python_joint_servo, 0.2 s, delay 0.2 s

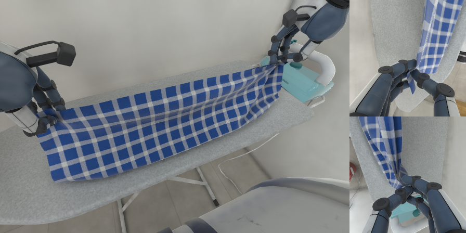R joints 142 89 83 119 -84 -99 31, 481 -449 1044, 32 0 -95, 95 0 32, 0, tips 0 0 144, 23 -1 144, 0 17 148, -23 3 143. L joints 136 37 88 125 100 89 -92, 495 109 1044, 33 0 -94, -94 0 -33, 0, tips 0 16 143, 23 9 142, 0 -1 147, -23 4 142. Torso joints 127. Camera 216 -30 1262, 61 -26 -75, -38 -92 0
right.servo_j([2.484, 1.551, 1.450, 2.083, -1.473, -1.728, 0.542])
right.gripper.move(0.000)
right.move_thumb(0.000, 0.000, 0.144)
right.move_index(0.023, -0.001, 0.144)
right.move_middle(0.000, 0.017, 0.148)
right.move_ring(-0.023, 0.003, 0.143)
left.servo_j([2.371, 0.646, 1.544, 2.176, 1.737, 1.559, -1.613])
left.gripper.move(0.000)
left.move_thumb(0.000, 0.016, 0.143)
left.move_index(0.023, 0.009, 0.142)
left.move_middle(0.000, -0.001, 0.147)
left.move_ring(-0.023, 0.004, 0.142)
torso.move(0.127)

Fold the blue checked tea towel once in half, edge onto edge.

right.servo_j([2.381, 1.404, 1.344, 1.904, -1.497, -1.617, 0.500])
right.move_thumb(0.000, 0.015, 0.135)
right.move_index(0.023, -0.005, 0.142)
right.move_middle(0.000, 0.003, 0.143)
right.move_ring(-0.023, 0.002, 0.143)
left.servo_j([2.257, 0.606, 1.466, 1.979, 1.692, 1.511, -1.776])
left.move_thumb(0.000, 0.006, 0.139)
left.move_middle(0.000, 0.009, 0.142)
left.move_ring(-0.023, 0.004, 0.143)
